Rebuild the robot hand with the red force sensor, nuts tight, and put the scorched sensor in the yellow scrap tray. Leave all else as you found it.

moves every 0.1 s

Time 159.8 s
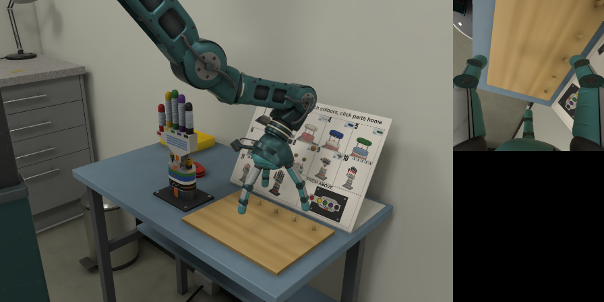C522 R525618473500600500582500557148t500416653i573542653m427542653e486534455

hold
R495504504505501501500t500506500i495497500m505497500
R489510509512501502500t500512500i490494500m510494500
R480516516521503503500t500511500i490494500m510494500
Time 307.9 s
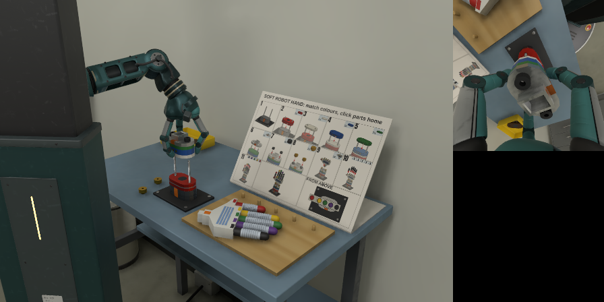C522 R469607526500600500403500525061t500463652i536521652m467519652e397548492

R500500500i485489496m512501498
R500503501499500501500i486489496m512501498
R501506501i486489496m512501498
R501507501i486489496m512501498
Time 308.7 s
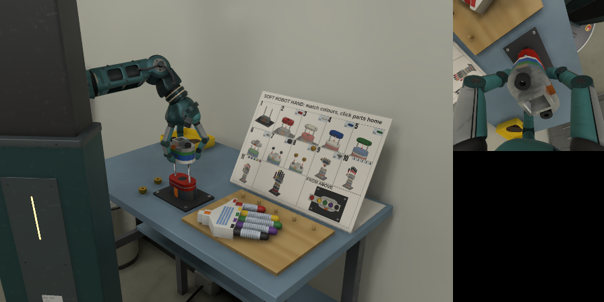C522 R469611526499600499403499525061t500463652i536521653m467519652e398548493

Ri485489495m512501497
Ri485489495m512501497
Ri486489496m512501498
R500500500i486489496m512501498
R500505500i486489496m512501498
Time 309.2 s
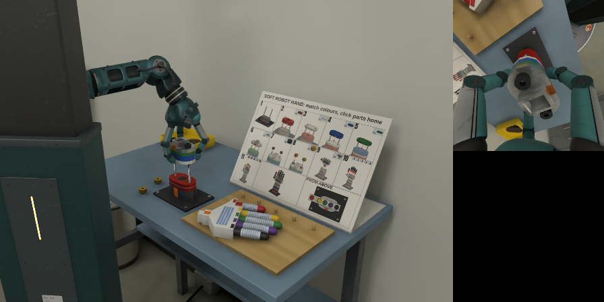C522 R469611526499600500403500525061t500463652i536521652m467519651e398548493

R500512500i486489496m512501498
R500517500i486489496m512501498
R500519500i486489496m512501498
R500519500i486489496m512501498
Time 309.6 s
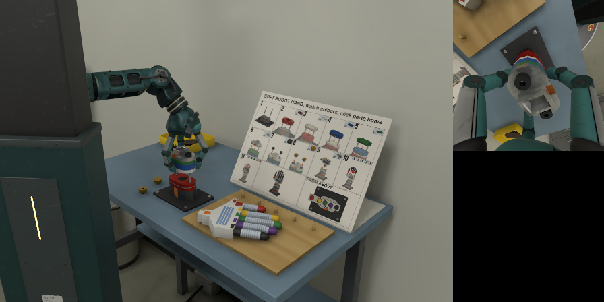C522 R469618526499600500403499525061t500463652i536521652m467519652e399548493

R500518499i486489496m512501498
R499515499i486489496m512501498
R499511500i486489496m512501498
R500508500i486489496m512501498
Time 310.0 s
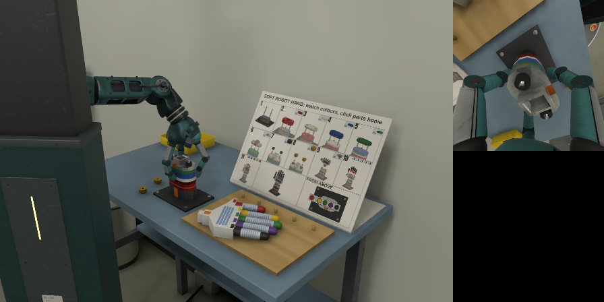C522 R469625526499600500403499525061t500463652i536521652m467519652e400549494

R500506500i486488496m512501498
R500503500i486489496m512501498
Ri486489496m512501498
Ri486489496m512501498
Ri486489496m512501498
R500500500t500506499i489491497m508499499
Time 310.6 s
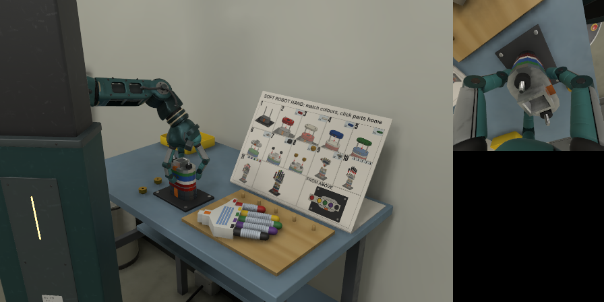C522 R469627526499600500403500525061t500463652i536521652m467519652e401549495

Rt500502499i496496499m504500499
Rt500499500i501500500m499500500
Rt500499500
Rt500498500i501501500m498501500
Rt500498500i501501500m498501500
Rt500494500i504502500m495503500
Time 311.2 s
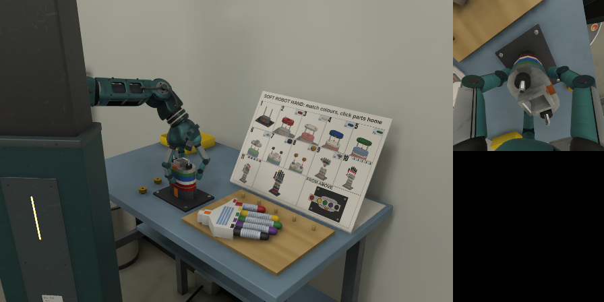C522 R469627526499600499403500525067t500460652i539522653m465520652e401549495

Rt500492500i506503500m493504500
Ri504502500
Ri501500500
hold
hold
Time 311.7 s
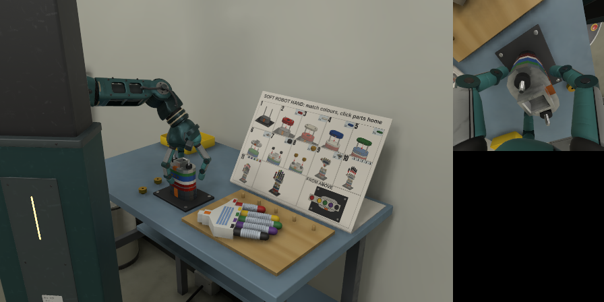C522 R469627526499600499403500525080t500452652i543525653m459524652e401549495

R500492500
R500484500
R500474500
R500468500
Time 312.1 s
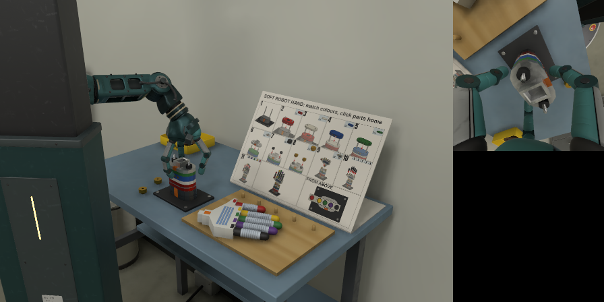C522 R469622526500600500403500525079t500452652i542524653m458524652e399549494

R500464500
R499463502t500502501i498499500m502499501
R494463512500495500500t500508501i493496500m507496501
R487466524500488500500t500512501i490494500m510494501
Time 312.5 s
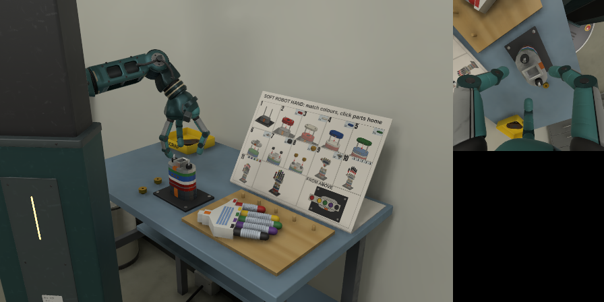C522 R468605528500600500403500523075t500455653i540523653m460523653e398548492

R480484536500482501500t500512500i490494500m511494500
R474504544500478501500t500506500i489494500m510494500
R472516549500475501500t500506500i495497500m505497500
R472518550501474501500i495497500m504498500
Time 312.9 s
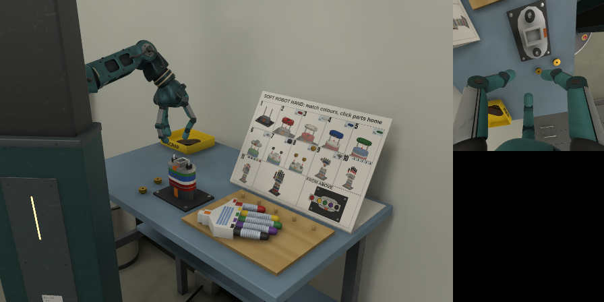C522 R458604545500600499400500493049t500466653i529516653m472516653e401548491

R472518550501475501500t500511497i490494496m511494496
R472518550501475500500t500501500i498499500m501499500
R472517550501475500500t500499500
R471517550502475501500
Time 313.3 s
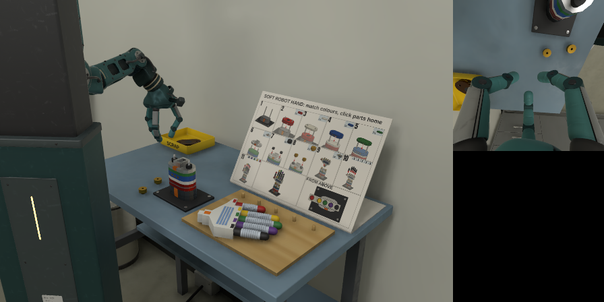C522 R446611565501600499409500459040t500471652i524514652m476514652e407549497

R471518550502475501500
R472518550501475501500
R472517550501475501500
R472517550501475501500
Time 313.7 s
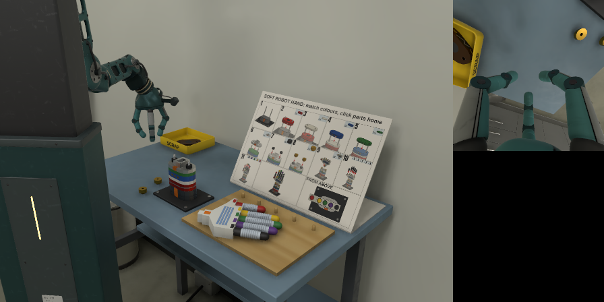C522 R434618585500600499429499429043t500470652i526515653m474515653e410549509

R472517550501475500500
R473518548501476500500
R478522539501481501500
R485525528501486501500
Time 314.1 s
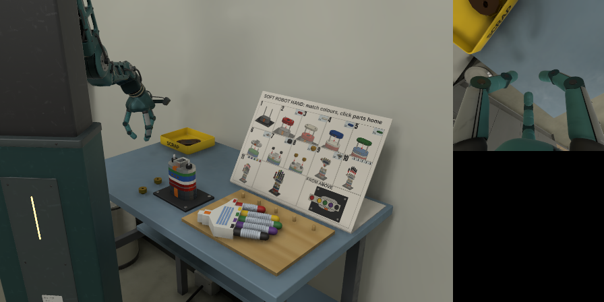C522 R423626604500600499456499410043t500470652i526515653m474515653e410545527

R492522516
R497516506502497500500
R500508501
R500503499
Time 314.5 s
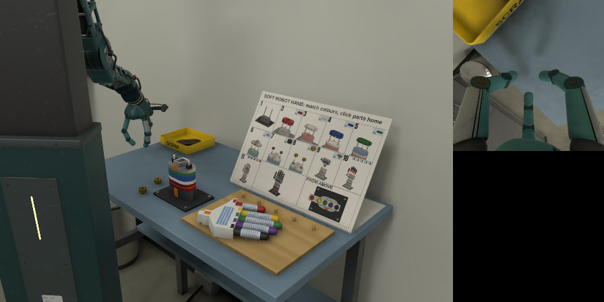C522 R421632608500600500462500407043t500470652i526515653m474515653e410542534

hold
hold
hold
R500501500 B499500499
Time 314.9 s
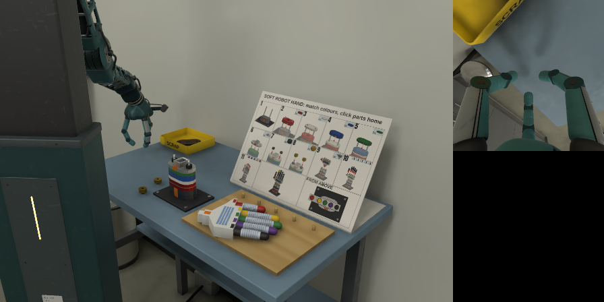C522 R421633608500600501462501407043t500470652i526515653m474515653e410542534

B493500494
B481500485
B466501477
B453501474
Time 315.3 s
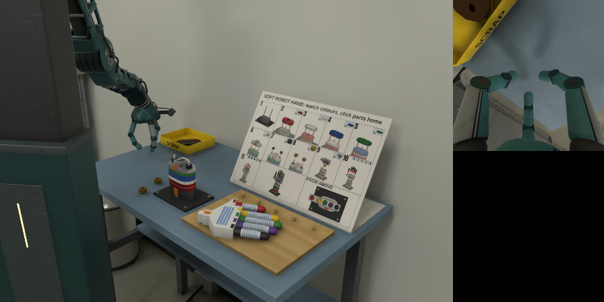C522 R430634598500600500455500411043t500470652i526515653m474515653e413542527

R500496495 B444501469
B438500464
R500499499500500500500 B437500460
B439500458
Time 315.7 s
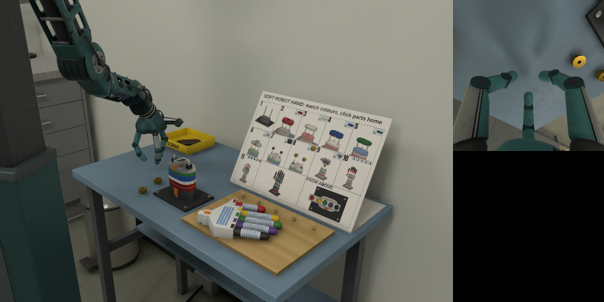C522 R439632567500600501445500417043t500470652i526515653m474515653e414542501

B446500460
B454500467
B467499475
B481499486
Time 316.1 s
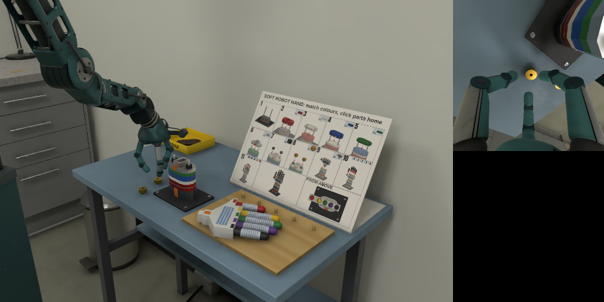C522 R444632547500600501438501422043t500470652i526515653m474515653e414542481

R499502503
hold
hold
hold
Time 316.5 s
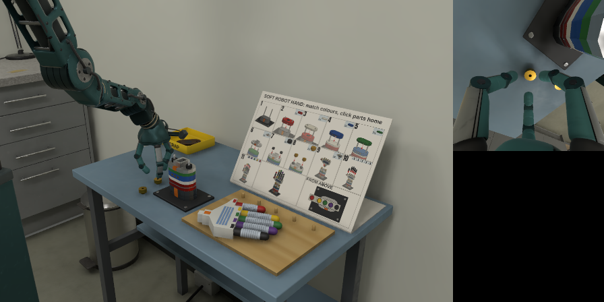C522 R444633547500600500438500422043t500470652i526515653m474515653e413542479

hold
hold
hold
hold
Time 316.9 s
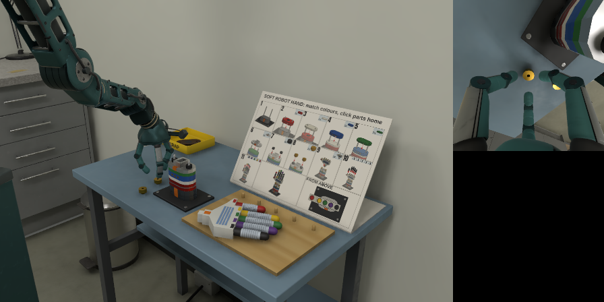C522 R445633546500600500437500422043t500470652i526515653m474515653e413542479

hold
B500500500
hold
hold
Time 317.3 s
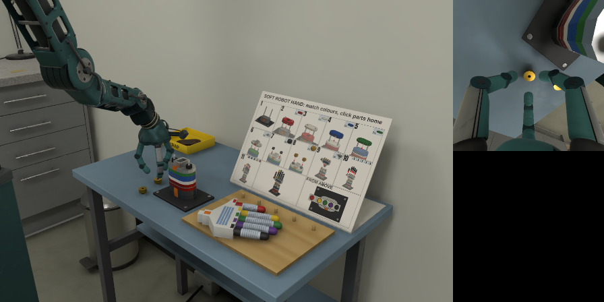C522 R445633547500600500437500422043t500470652i526515653m474515653e414542479

hold
R501506500
R501512499
R501515499499500500500
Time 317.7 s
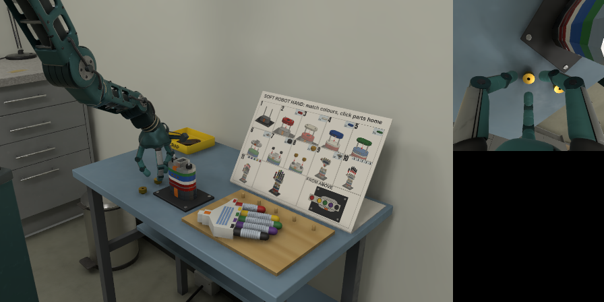C522 R445636546500600500437500422043t500470652i526515653m474515653e414541481

R501513500
R500511500
R500509499
R499505500
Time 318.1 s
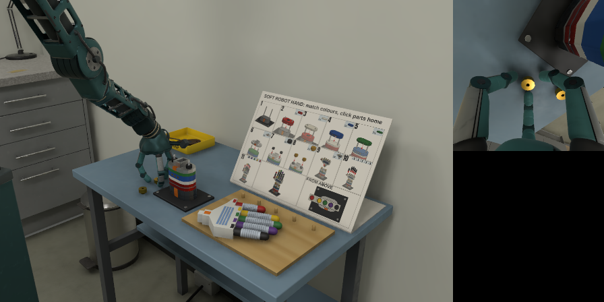C522 R445640546500600499437500422043t500470652i526515653m474515653e417537488

hold
hold
Rt500503500i497498500m503498500
Rt500508500i492496500m508495500
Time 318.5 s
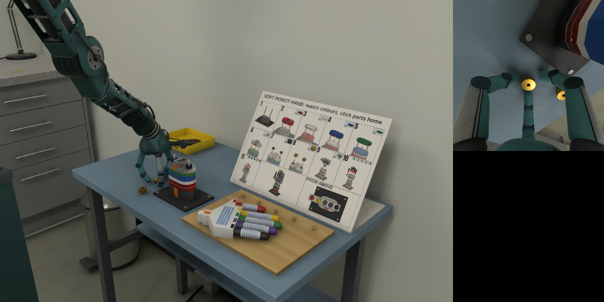C522 R445640546500600500437500422043t500470652i526515653m474515653e417537489

Rt500512500i489494500m511494500
Rt500502500i498499499m503498499
Rt500505498i492496497m508496497
Rt500504500i497498500m503498500
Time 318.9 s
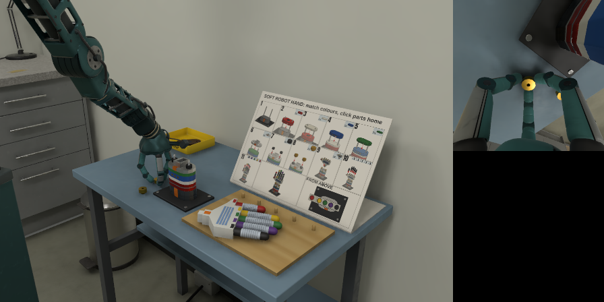C522 R445640546500600500437500422023t500479652i517510651m483510652e417537488

Rt500504499i496498499m505497499
Rt500507497i492495496m508495496
Rt500510495i486492492m514492492
hold
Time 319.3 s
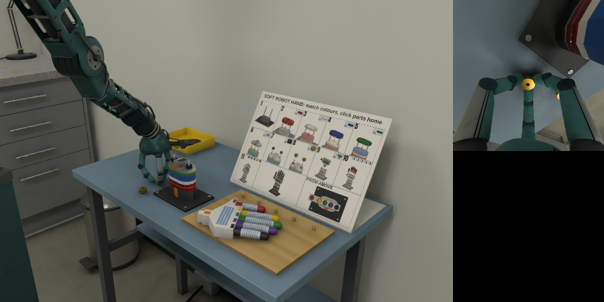C522 R445640546500600500437500422018t500481652i515509651m485508651e417537488

hold
hold
R501496500t500516492i482489488m519489488
R501490500t500519490i478487485m522487485
